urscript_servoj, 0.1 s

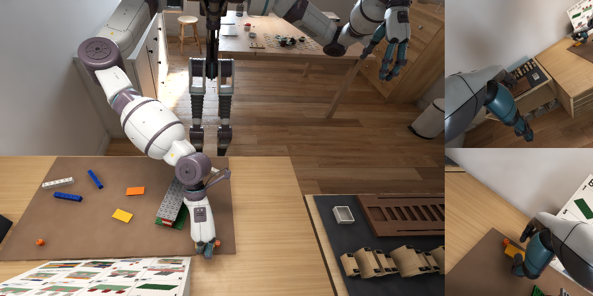R joints 87 23 -96 67 41 -47 64, 902 -49 37, 6 0 -100, 100 6 6, 19, tips 24 31 134, 25 86 136, 9 55 93. L joints 9 60 45 127 71 -100 14, 454 544 412, 0 0 -100, -100 0 0, 119, tips 21 13 152, 30 -130 154, 6 -130 154. Torso joints 530. Base. Camera 1140 -51 748, -66 9 -74, 6 100 6
servoj([1.5214, 0.3941, -1.6768, 1.1771, 0.7133, -0.8207, 1.1232]) # right
rq_move(215) # right
set_thumb([0.024, 0.031, 0.134]) # right
set_index([0.025, 0.086, 0.136]) # right
set_middle([0.009, 0.055, 0.093]) # right
servoj([0.1500, 1.0387, 0.7818, 2.2176, 1.2367, -1.7505, 0.2404]) # left
rq_move(0) # left
set_thumb([0.021, 0.013, 0.152]) # left
set_index([0.030, -0.130, 0.154]) # left
set_middle([0.006, -0.130, 0.154]) # left
set_torso([0.530])
set_base([0.000, 0.000, 0.0000])

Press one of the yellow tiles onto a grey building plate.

servoj([1.4991, 0.3765, -1.6733, 1.1451, 0.6943, -0.8088, 1.1331]) # right
rq_move(214) # right
set_index([0.026, 0.086, 0.135]) # right
